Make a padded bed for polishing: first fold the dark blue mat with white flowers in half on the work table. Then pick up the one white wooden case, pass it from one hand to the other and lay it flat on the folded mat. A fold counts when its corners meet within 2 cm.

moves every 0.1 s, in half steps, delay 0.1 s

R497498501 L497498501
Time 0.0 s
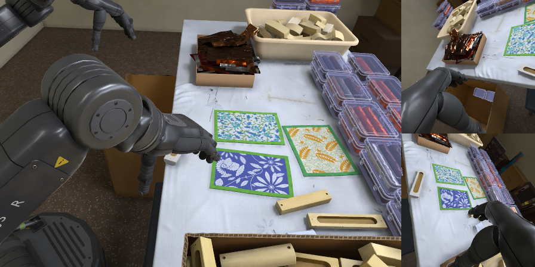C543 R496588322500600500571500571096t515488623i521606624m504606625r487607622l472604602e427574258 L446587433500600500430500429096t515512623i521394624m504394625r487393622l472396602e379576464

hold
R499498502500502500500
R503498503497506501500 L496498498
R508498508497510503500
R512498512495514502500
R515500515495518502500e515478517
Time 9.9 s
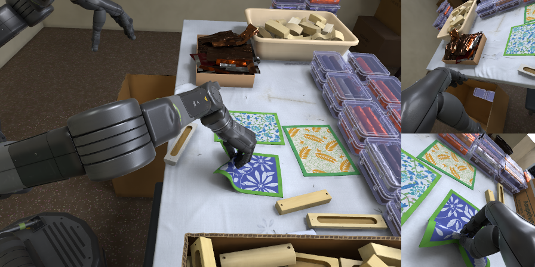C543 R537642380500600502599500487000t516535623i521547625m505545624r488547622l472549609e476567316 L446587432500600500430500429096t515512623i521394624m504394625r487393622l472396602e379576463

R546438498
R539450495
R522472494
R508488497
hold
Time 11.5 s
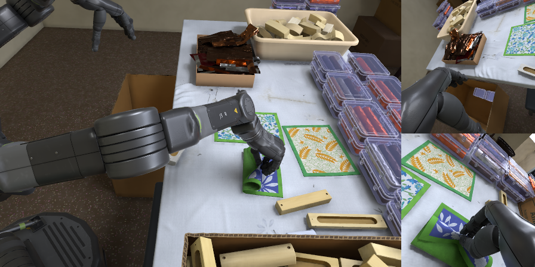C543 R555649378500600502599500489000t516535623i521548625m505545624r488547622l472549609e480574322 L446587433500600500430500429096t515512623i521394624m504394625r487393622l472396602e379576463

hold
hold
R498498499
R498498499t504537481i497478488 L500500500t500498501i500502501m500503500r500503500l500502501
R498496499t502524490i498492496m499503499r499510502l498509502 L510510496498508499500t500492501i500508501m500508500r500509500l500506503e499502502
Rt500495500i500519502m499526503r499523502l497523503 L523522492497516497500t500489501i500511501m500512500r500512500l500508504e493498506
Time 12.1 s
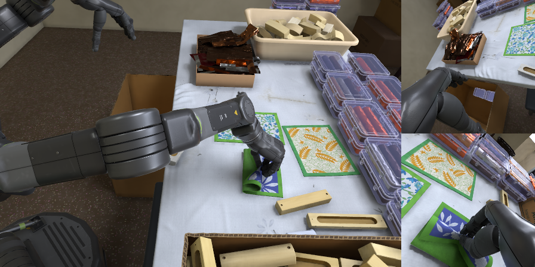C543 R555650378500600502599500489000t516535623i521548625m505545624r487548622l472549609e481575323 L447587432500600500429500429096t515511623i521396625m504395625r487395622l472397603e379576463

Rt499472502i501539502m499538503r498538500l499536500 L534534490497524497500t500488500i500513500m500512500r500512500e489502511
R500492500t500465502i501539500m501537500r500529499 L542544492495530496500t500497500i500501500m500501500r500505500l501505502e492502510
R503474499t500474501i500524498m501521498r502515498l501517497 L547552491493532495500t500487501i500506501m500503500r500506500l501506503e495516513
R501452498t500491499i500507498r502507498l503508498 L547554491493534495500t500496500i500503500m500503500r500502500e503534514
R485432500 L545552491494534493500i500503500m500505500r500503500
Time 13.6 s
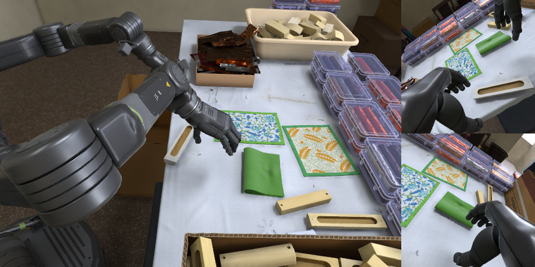C543 R515625376506599514599496487068t515505624i521589625m504588625r488589621l473590609e467563299 L484627423503599483400504507067t515494624i521412626m504412625r488411622l473409609e388601463

R393468497507502499500 L551548491493532495500e538510451
R393470497507502499500 L551548487496532494500e543512438
R396470496507502499500 L549546486496532494500e549512425
R413476496506502500500 L538538488496526494500e545510423
R433482500 L526528494497518497500e536506428
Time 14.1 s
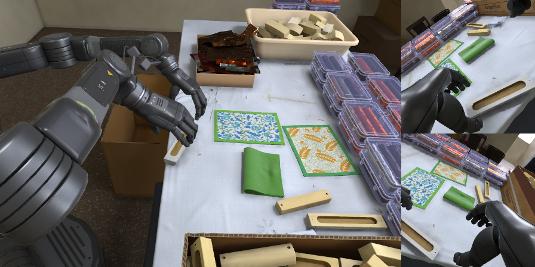C543 R489617375509598520599494485068t515505624i521589625m504588625r488589621l473590609e460559292 L498640420500597478407508535067t515494624i521412626m504412625r488411622l473409609e397604449

R462488502502500501500 L512512498499510497500e519500454
R484496502e497494501 Le508502480
Re500494500
hold
hold
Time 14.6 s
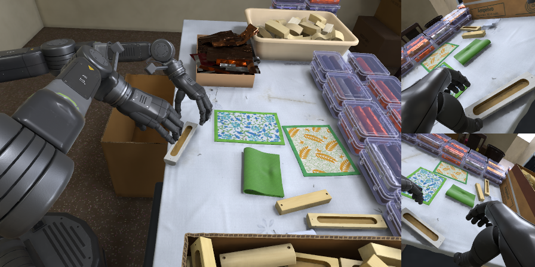C543 R483615376509597522599495485068t515505624i521589625m504588625r488589621l473590609e457556291 L501643419500597477409510541067t515494624i521412626m504412625r488411622l473409609e402604439

hold
hold
hold
R497496501 L491494501
hold
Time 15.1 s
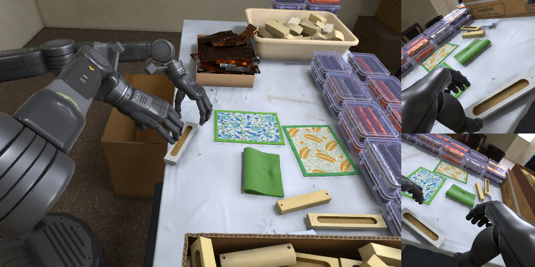C543 R483616376508597522599495485068t515505624i521589625m504588625r488589621l473590609e457556292 L501643419500597477409510541067t515494624i521412626m504412625r488411622l473409609e402604439

hold
R497496501
hold
hold
L496520500
L497544501500498500500
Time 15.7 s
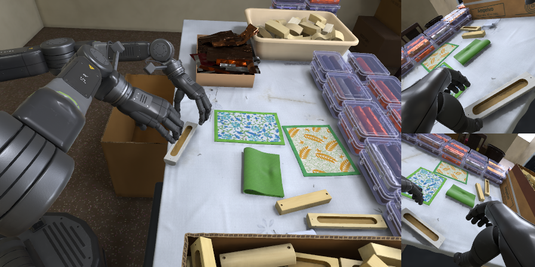C543 R483615376509597522599495485068t515505624i521589625m504588625r488589621l473590609e457556292 L500643419500597477409510541067t515494624i521412626m504412625r488411622l473409609e402604440

L497556501
L497550501
L496530500
hold
L496496500501500498500
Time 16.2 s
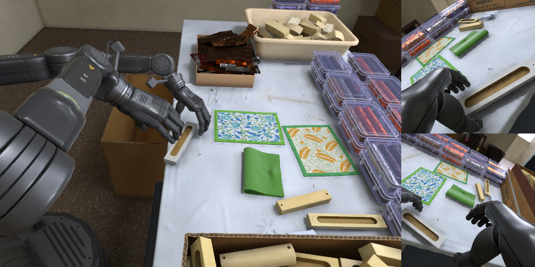C543 R483615376509597522599495485068t515505624i521589625m504588625r488589621l473590609e457556292 L500654419500597476409510540067t515494624i521412626m504412625r488411622l473409609e402611440

hold
hold
hold
Lt500495500i500504500m500505500r500505500l500506501
hold
Lm500505500r500505500l500505500
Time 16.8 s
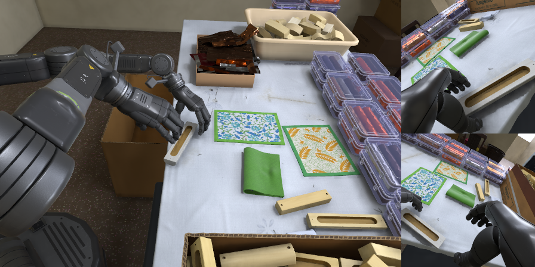C543 R483615376509597522599495485068t515505624i521589625m504588625r488589621l473590609e457556292 L500654420501597477409510540063t515492624i521414626m504415625r488413622l473413609e401611441

Lt500496500i500504500m500505500r500505500l500503500
Lt500496500i500504500m500505500r500505500l500503500
Lt500496500i500504500m500505500r500505500l500504500
Lt500496500i500504500m500505500r500505500
Lt500496500i500505500m500505500r500505500l500503500
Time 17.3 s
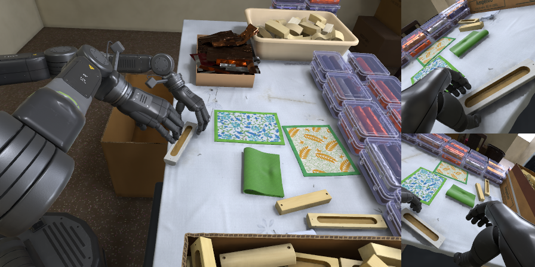C543 R483615376509597522599495485068t515505624i521589625m504588625r488589621l473590609e457556292 L500654420501597477409510540050t515486624i521419626m504422625r488421622l473420609e401611441

Lt500496500i500505500m500505500r500505500l500504500
Lt500496500i500506500m500505500r500505500
Lt500496500i500506500m500505500r500505500l500503500
Lt500496500i500506500m500505500r500505500l500504500
Lt500501500i500506500m500501500r500505500
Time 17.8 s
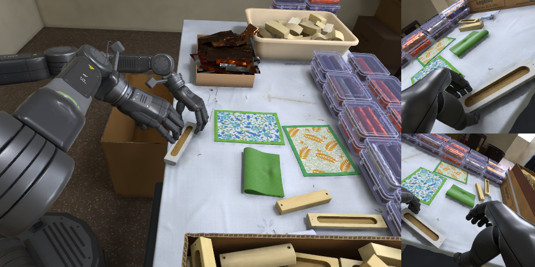C543 R483615376509597522599495485068t515505624i521589625m504588625r488589621l473590609e457556292 L500654420501597477409510540038t515481625i521428626m504429626r488429622l473424609e401611441

Lt500492499i500505499m500502499r500505500l500507500
Lt502475494i500512497m500506498l500506500
Lt503460486i499518494m500510496r500505499
Lt504458483i499521493m500511496r500506498
Lt504458483i499523492m500513496r501507498l500502500
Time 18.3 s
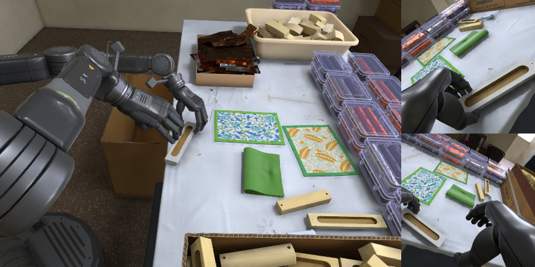C543 R483615376508597522599495485068t515505624i521589625m504588625r488589621l473590609e457556292 L500654420501597477409510540034t516479624i521430626m504431625r487432622l473432609e401611441

Lt503459484i500524492r501507498l500502500
hold
hold
hold
hold
Lt501459483
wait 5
Lt500459483
hold
hold
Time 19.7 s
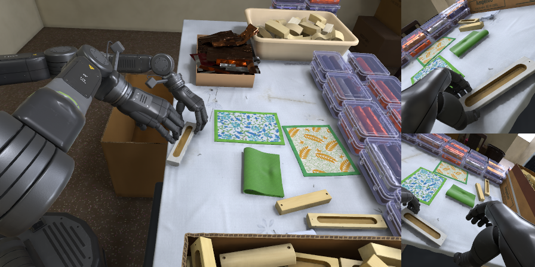C543 R483615376509597522599495485068t515505624i521589625m504588625r488589621l473590609e457556292 L500654420501597477409510540033t517478624i521429626m503431625r488433622l473434609e401611441

R497502501 L494480498
R497504501 L494462498
R498508499 L492438494
R496508498 L485424489498498499500t499459483m501513495
R496510498 L474418480497492501500
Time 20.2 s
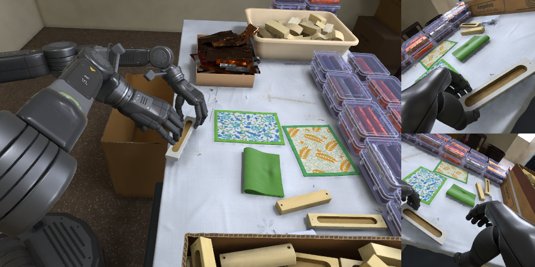C543 R483617376509597522599495485068t515505624i521589625m504588625r488589621l473590609e458556292 L500646419501597477409510540033t516479624i521430626m503431625r488433622l473434609e401608442

R497508501 L465424475496488500500e471456549
R498506499 L464440472496488500500
R498502499 L468458474496490500500
L479480483497494501500
hold
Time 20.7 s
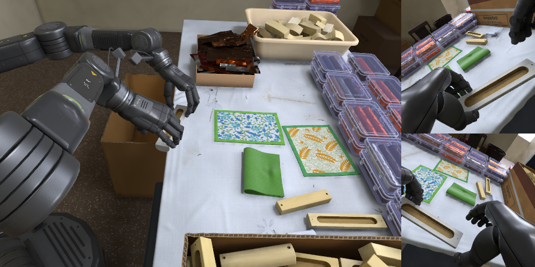C543 R483619376509597522599495485068t515505624i521589625m504588625r488589621l473590609e458556292 L492631412503597474406511531033t515479624i521430626m504431625r488432622l473434609e394598453

R498498499
hold
L496496498
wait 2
L496496498
R496498498
hold
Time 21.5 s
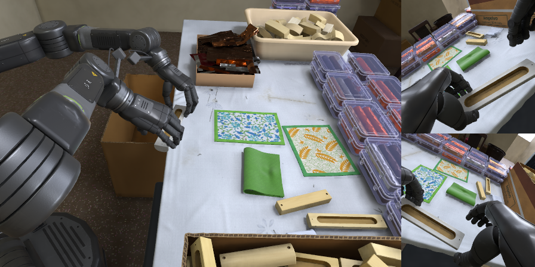C543 R483619376509597522599495485068t515505624i521589625m504588625r488589621l473590609e458557292 L492631412503597474405511531033t515479624i521430626m504431625r488432622l473434609e394597454

hold
hold
R500510511
R504522521498498499500
R508534527
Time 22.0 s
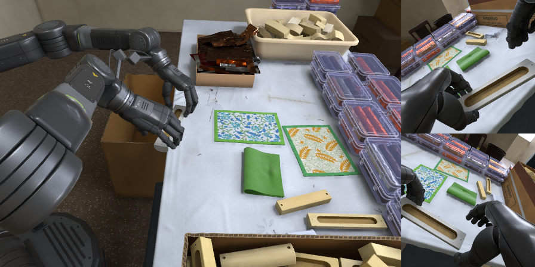C543 R483621377508597522599495485068t515505624i521589625m504588625r488589621l473590609e459556293 L492631412503597474405511531033t515479624i521430626m504431625r488432622l473434609e394597454

R509540525
R507536520500498500500
R505528515
R501514507
hold
